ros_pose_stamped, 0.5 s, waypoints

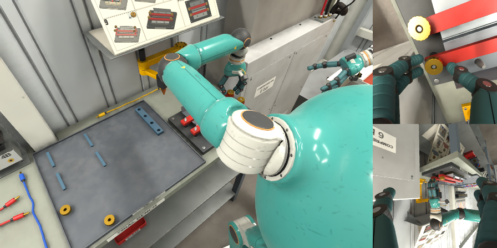R 398 -284 152, 26 79 -56, -95 31 0, 126, tips 0 -75 146, 12 74 147, -12 74 147. L 511 31 73, 0 0 -100, -2 100 0, 37, tips 0 28 146, 12 -26 147, -12 -27 147. Base. Camera -146 431 683, 64 -20 -74, -29 -96 0
right_pose: {position: {x: 0.3976, y: -0.2837, z: 0.1515}, orientation: {x: -0.517, y: 0.714, z: 0.277, w: 0.382}}
right_gripper: {position: 0.1261}
right_thumb: {thumb_x: 0.0000, thumb_y: -0.0749, thumb_z: 0.1456}
right_index: {index_x: 0.0115, index_y: 0.0737, index_z: 0.1467}
right_middle: {middle_x: -0.0115, middle_y: 0.0737, middle_z: 0.1467}
left_pose: {position: {x: 0.5107, y: 0.0315, z: 0.0727}, orientation: {x: -0.008, y: 1.000, z: -0.001, w: 0.000}}
left_gripper: {position: 0.0370}
left_thumb: {thumb_x: 0.0000, thumb_y: 0.0278, thumb_z: 0.1457}
left_index: {index_x: 0.0115, index_y: -0.0261, index_z: 0.1467}
left_middle: {middle_x: -0.0115, middle_y: -0.0266, middle_z: 0.1467}
base: {forward: 0.0000, left: 0.0000, turn_left: 0.000}

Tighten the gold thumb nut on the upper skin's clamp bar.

right_pose: {position: {x: 0.3977, y: -0.2837, z: 0.1513}, orientation: {x: -0.517, y: 0.715, z: 0.277, w: 0.381}}
right_index: {index_x: 0.0115, index_y: 0.0736, index_z: 0.1468}
right_middle: {middle_x: -0.0115, middle_y: 0.0736, middle_z: 0.1468}
left_pose: {position: {x: 0.5116, y: 0.0304, z: 0.0717}, orientation: {x: -0.007, y: 1.000, z: -0.001, w: 0.000}}
left_gripper: {position: 0.0214}
left_thumb: {thumb_x: 0.0000, thumb_y: 0.0189, thumb_z: 0.1457}
left_index: {index_x: 0.0115, index_y: -0.0179, index_z: 0.1467}
left_middle: {middle_x: -0.0115, middle_y: -0.0183, middle_z: 0.1467}
